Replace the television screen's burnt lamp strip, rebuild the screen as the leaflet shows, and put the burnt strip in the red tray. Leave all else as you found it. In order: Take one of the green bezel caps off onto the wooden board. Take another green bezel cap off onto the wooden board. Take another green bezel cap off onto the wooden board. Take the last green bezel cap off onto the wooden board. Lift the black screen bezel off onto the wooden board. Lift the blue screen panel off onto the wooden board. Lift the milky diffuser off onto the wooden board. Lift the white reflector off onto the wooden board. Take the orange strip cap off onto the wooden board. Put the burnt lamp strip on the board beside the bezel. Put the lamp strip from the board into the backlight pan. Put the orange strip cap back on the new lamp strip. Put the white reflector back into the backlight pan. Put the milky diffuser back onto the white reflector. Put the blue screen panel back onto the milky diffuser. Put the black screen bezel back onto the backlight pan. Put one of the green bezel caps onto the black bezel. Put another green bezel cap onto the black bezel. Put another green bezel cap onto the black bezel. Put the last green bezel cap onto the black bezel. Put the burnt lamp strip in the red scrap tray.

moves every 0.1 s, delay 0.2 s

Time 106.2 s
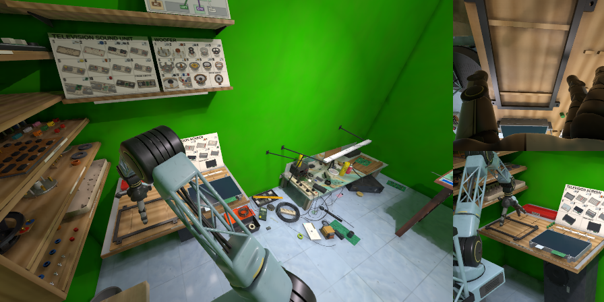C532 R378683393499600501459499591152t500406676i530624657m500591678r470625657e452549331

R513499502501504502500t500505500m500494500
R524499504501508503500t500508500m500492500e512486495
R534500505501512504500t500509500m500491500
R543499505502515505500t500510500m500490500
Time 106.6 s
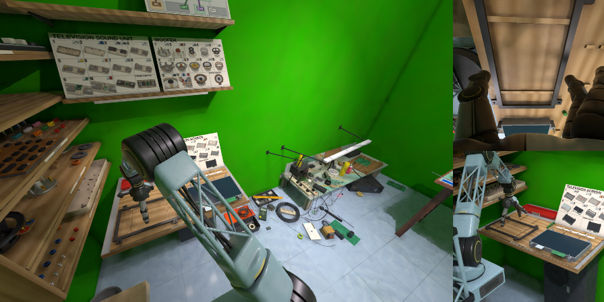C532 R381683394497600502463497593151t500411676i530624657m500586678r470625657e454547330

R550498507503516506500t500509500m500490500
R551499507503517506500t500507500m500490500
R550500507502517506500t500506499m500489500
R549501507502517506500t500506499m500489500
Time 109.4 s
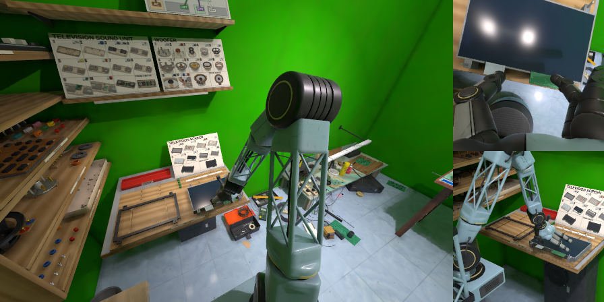C532 R494682410478587545586495551092t500441676i530623659m500556678r470625657e540520336

R521503502501508503500
R511502501
R504501501
hold
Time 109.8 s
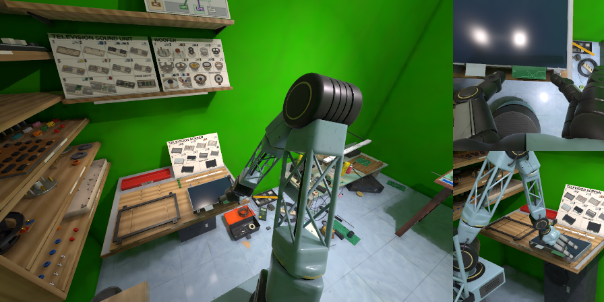C532 R503683411480585549592499540092t500441676i530623659m500556678r470625657e548521336

R500500500500501500500
hold
hold
hold
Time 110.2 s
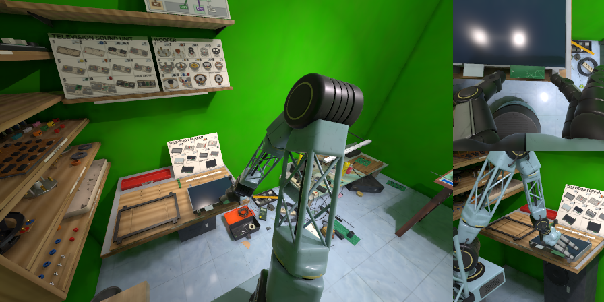C532 R503683412480585549592499539092t500441676i530623659m500556678r470625657e548521337

hold
hold
R499500500
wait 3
R500505500
R499510500
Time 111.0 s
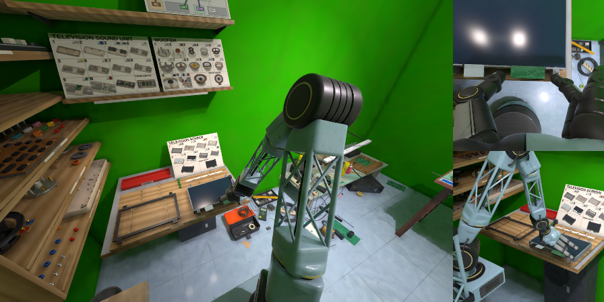C532 R503683412480585549592499539092t500441676i530623659m500556678r470625657e548521337

R499516500
R500518500
R501517500
R501514500
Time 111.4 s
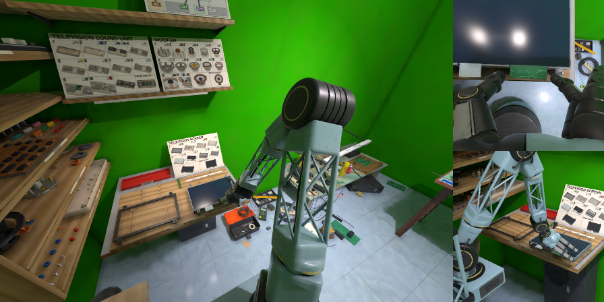C532 R503688412480585549592499540092t500441676i530623659m500556678r470625657e549524341

R500510499
R500506500
hold
hold
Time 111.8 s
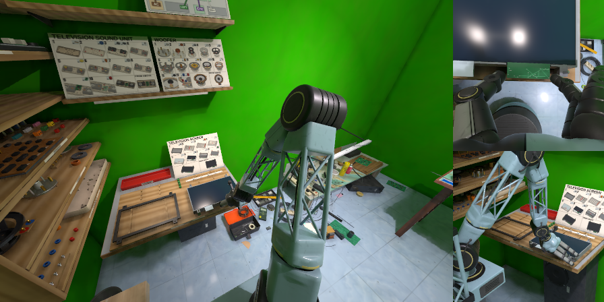C532 R503694412480585549592499539092t500441676i530623659m500556678r470625657e551529348

hold
Rt500503500i500502498m500497500
Rt500504500m500495500
hold
Rt500498500m500501500
Rt500502500i500502498m500494500r500498502
Rt500506499i500499501m500488499r500493506
Rt500510499i500495504m500483498r500493506
Ri500492506m500485499r500492506
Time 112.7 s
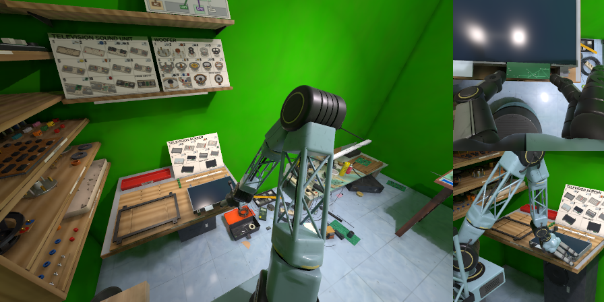C532 R503694412480585549592499539087t500443676i530621660m500553678r470624657e551529348

Rt500511499i500492506m500483498r500492506
Ri500492506r500492506
R500498499i500492505r500492505
R501496498i500495503r500492505
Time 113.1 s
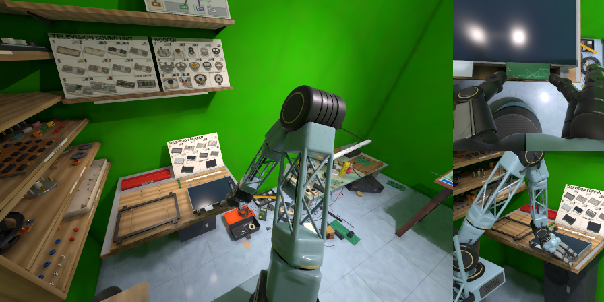C532 R503694412480585549592499539085t500444676i530613667m500552678r470614665e551529348

R501496497r500492505
R502497495i500495502r500492505
R503499493i500495503r500492504
R504500492i500494503
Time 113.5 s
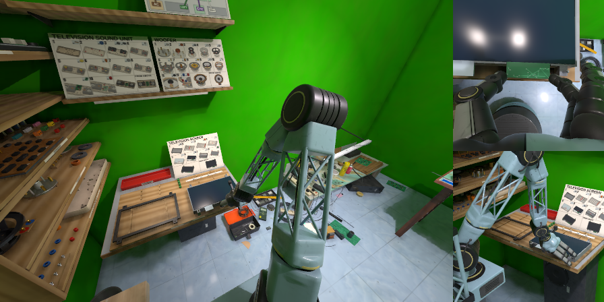C532 R503693411480585549592498539085t500444676i530606671m500552678r470604672e551528347

R502500496t500512500i500494503m500484499r500496502
R500501499t500508500i500497501m500489499r500498501
Rt500511499i500497501m500488498
Rt500512498i500497501m500488498r500498500
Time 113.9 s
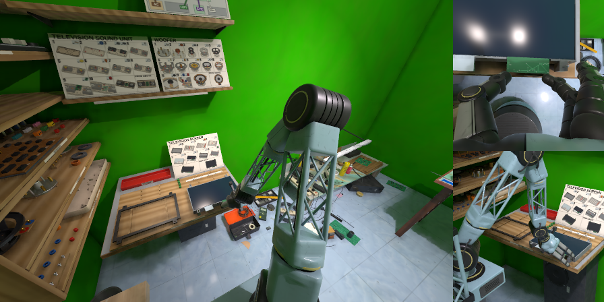C532 R504693409480585549592499539058t500454675i530599675m500536677r470597675e552528346

R500500500t500511499m500490499
Rt500509499m500493499r500499500
Rt500507499
hold
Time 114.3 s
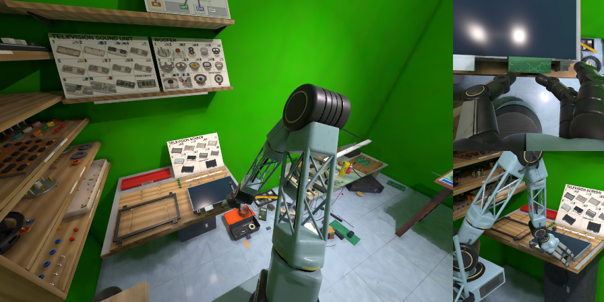C532 R504693409480585549592499540035t500464675i530596676m500522675r470595676e552528347

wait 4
R500500500
hold
hold
Rt500509499m500495500
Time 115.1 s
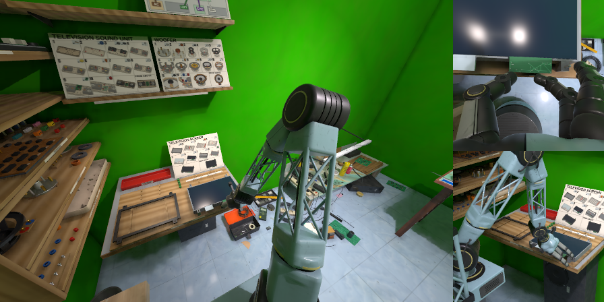C532 R504694408480585549592499540031t500466674i530595676m500521674r470595676e551528347

Rm500494500
Rt500507499m500494499
Rt500504500m500497500r500501500
Rt500492502i500510495m500511503r500510495
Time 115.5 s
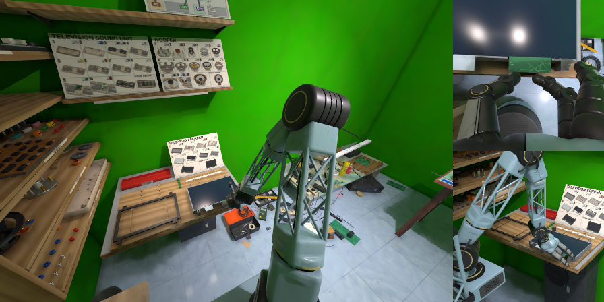C532 R504694409480585549592499539020t500473674i530595676m500516674r470595676e552528347

Rt500476503i500520488m500531505r500517491
Rt500468502i500522487m500539503r500522487
Rt500471500i500516489r500516489
Ri500511491r500513490
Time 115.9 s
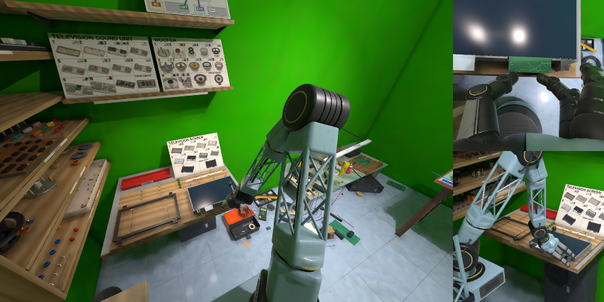C532 R504693409480585549592499539049t500462676i530609668m500534678r470608670e552528347

Rt500493500r500505495
Rt500499500i500508493r500505496
Ri500505496r500503497
Ri500505496
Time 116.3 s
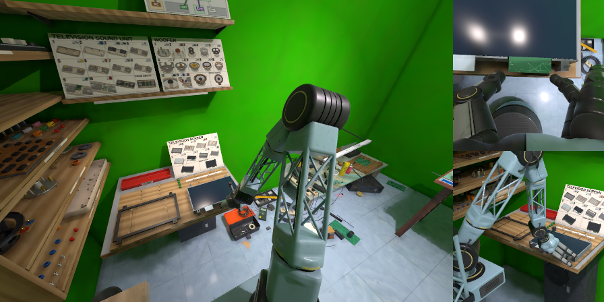C532 R504693409480585549592499539091t500441676i530620661m500555678r470622659e552528347

hold
Rr500501499
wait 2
R500499502
R500499504
R499499506
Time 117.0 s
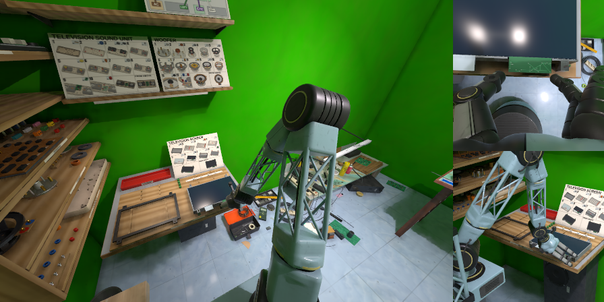C532 R504693409480585549592499539091t500441676i530623658m500555678r470625657e552528347

R498499507
R499499506
R499500504
hold
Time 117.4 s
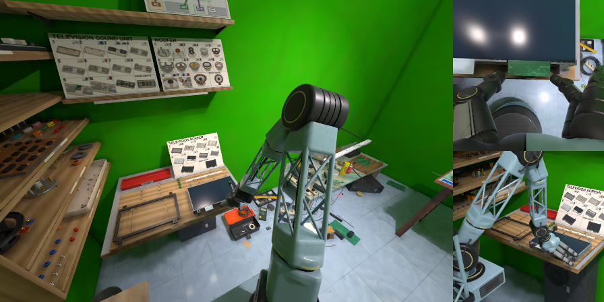C532 R503693411480585549592499539091t500441676i530623658m500555678r470625657e551528347

hold
hold
Rt500502500m500497500
Rt500505500m500495500
Rm500495500
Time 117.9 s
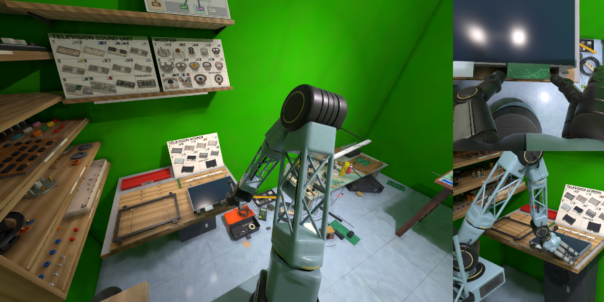C532 R503693412480585549592499539091t500441676i530623658m500555678r470625657e551528347

Rt500504500m500500501
Rt500502500i500501499m500496500
Rt500505500i500499501m500489499r500495504
Rt500509500i500495504m500483499r500493506
Rt500510500i500491507m500483499r500492506
Rt500511499i500492507m500483498r500492506
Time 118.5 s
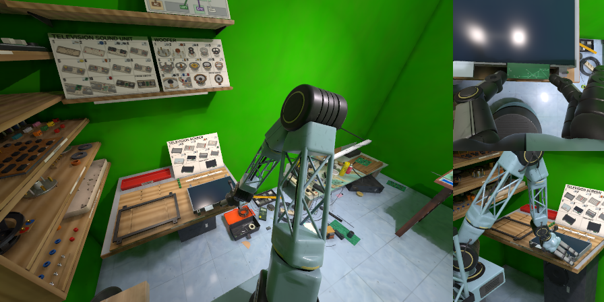C532 R503693412480585549592498539084t500444676i530621660m500552678r470621660e551528347

Rt500511499i500492506r500492506
Ri500492505r500492505
Ri500495503r500492505
Rr500492505
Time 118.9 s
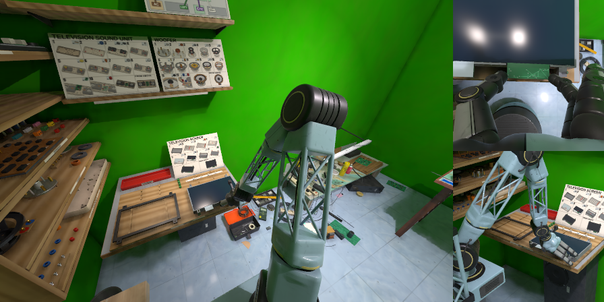C532 R503693412480585549592498539083t500445676i530608670m500552678r470611667e550528347

Rr500492505
R501500498i500505497r500492505
R502500496r500492504
R503500494
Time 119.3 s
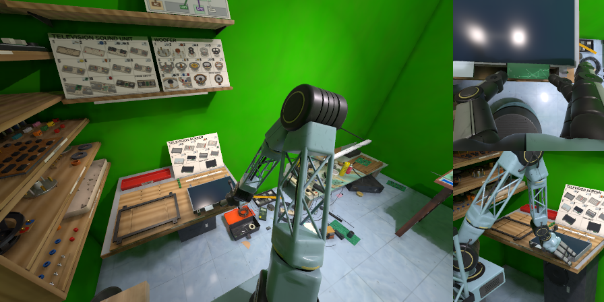C532 R503693412480585549592498539083t500445676i530603674m500552678r470602673e550528347

R504501492
R503502493t500506500i500502499m500491500
R501503497t500505500i500504497m500495500r500505498
Rt500503500i500505496m500495500r500507496
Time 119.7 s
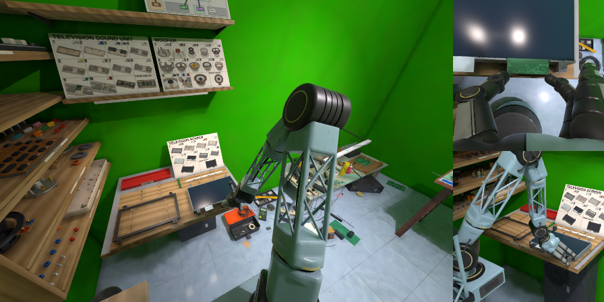C532 R504693409480585549592498539067t500452675i530608671m500542677r470596676e552528346

Rt500508499m500491499r500506497
Rt500509499i500504497m500490499r500502499
R500500500t500510499i500504497m500489499r500499500
Rt500510499i500503498m500490498r500497502
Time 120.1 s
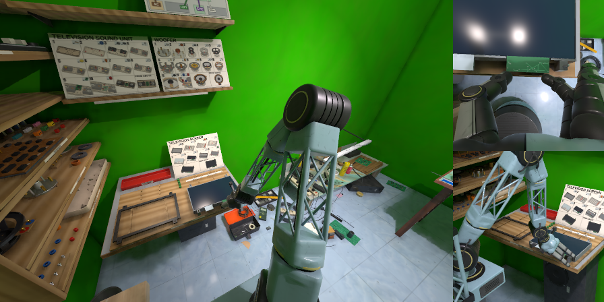C532 R504693409480585549592499539052t500458675i530607671m500533676r470603672e552528346

Rt500510499i500502498m500490498r500496502
Rt500509499i500502499m500491498r500495502
Rt500508499m500492499r500496502
Rt500497502i500519485m500506504r500527482
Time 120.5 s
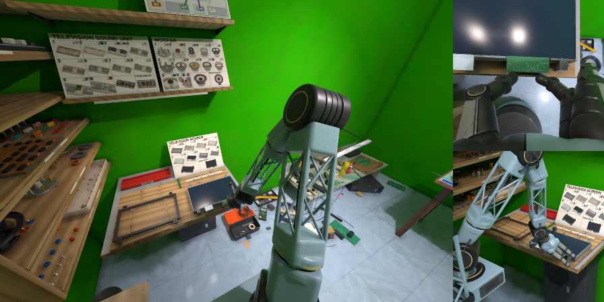C532 R504694409480585549592499539029t500469674i530606672m500521674r470598675e552528347

Rt500499502m500505504
Rt500501502m500501503
Rt500500501i500509492m500505501
Rt500496500i500505496m500508500
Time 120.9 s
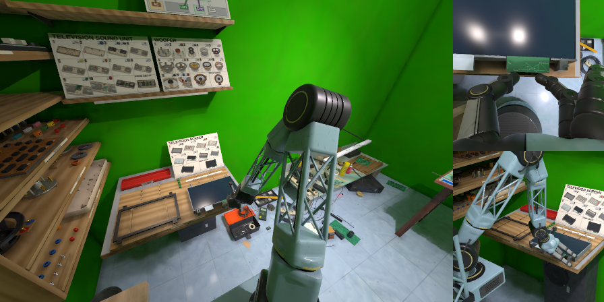C532 R504694409480585549592499539030t500470675i530620662m500524678r470623659e552528347

Rt500491500i500505496m500512500
Rt500489500i500502498m500512500
Rt500488500m500512500
Rt500488500i500501499m500512500
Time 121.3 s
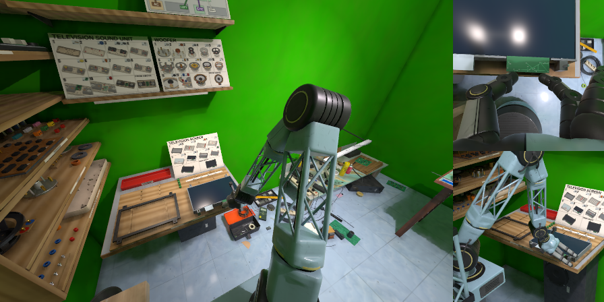C532 R504694409480585549592499539048t500464676i530624658m500535678r470625657e552528347

Rt500488500i500503497m500511500
Rt500488500m500511500
Rt500488500m500511500
hold
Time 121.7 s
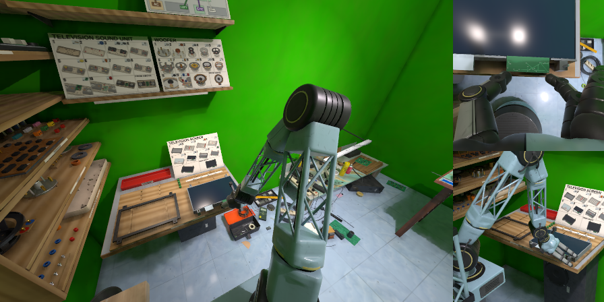C532 R504694409480585549592499539071t500452676i530623659m500547678r470625657e552528347

hold
hold
hold
hold
R499500501
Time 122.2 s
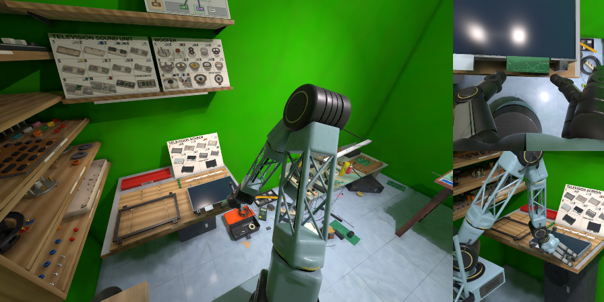C532 R504694409480585549592499539090t500442676i530622659m500556678r470625657e552528347

R498501503
R497501505
R496501507
R497501506
R498501504
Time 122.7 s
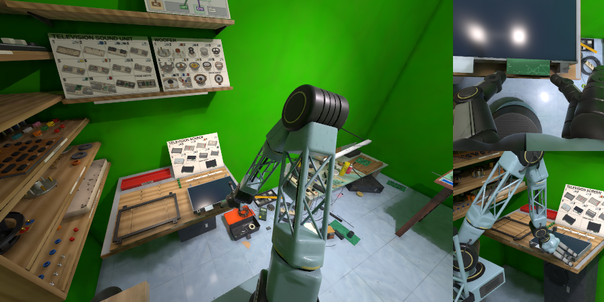C532 R503694411480585549592499539090t500442676i530622659m500556678r470625657e551528348

R499500502
hold
hold
hold
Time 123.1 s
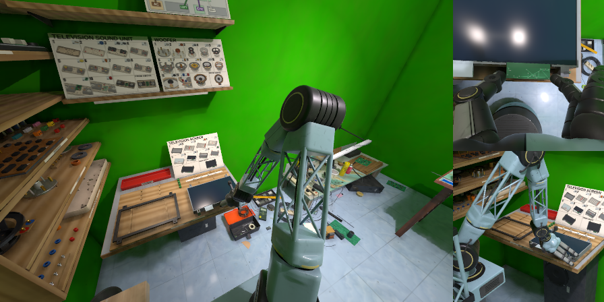C532 R503694412480585549592499539090t500442676i530622659m500556678r470625657e551529348

Rt500504500i500502498m500497500
Rt500505500m500495500
Rt500505500
Rt500501500m500498500
Rt500505500i500501499m500492500r500496503
R500500500t500509500i500497503m500486499r500493506
Rt500511500i500493506m500484499r500493506
Rt500511499i500492506m500484498r500492506
Rt500511499i500492506m500484498r500492506
Ri500494505r500492506
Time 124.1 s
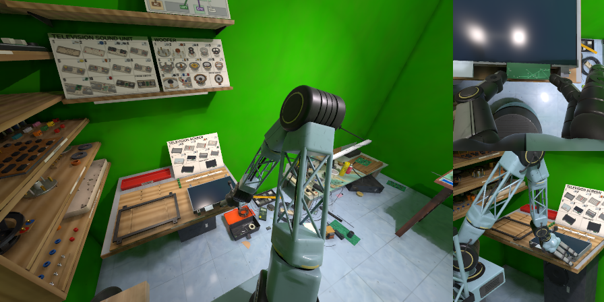C532 R503694412480585549592499539085t500445676i530617664m500553678r470618663e551529348

Ri500494504r500492505
R500499500i500497502r500492505
R500498500r500492505
R500497499r500492504
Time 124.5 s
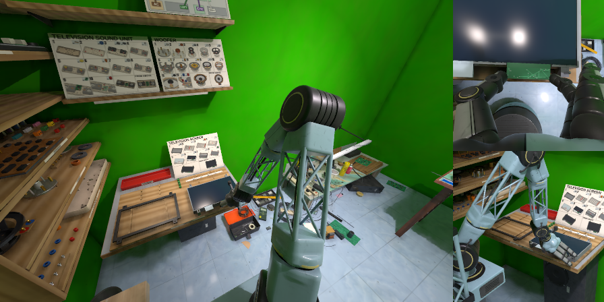C532 R503694412480585549592499539085t500445676i530606672m500553678r470606670e551529348

R501496498
R502497495
R503498493r500496502
R503500492
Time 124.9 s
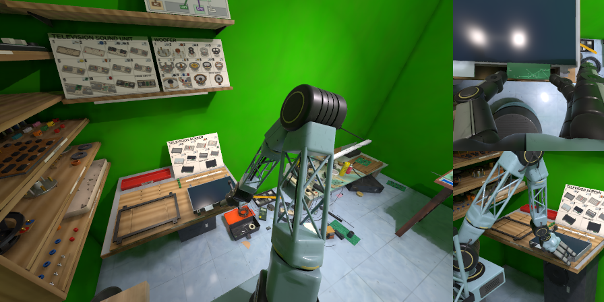C532 R503693411480585549592499539085t500445676i530605672m500553678r470599675e550528347

R503500494
R502501498t500510499m500489499r500499500
Rt500508500i500503498m500489499r500501499
Rt500511499m500487498
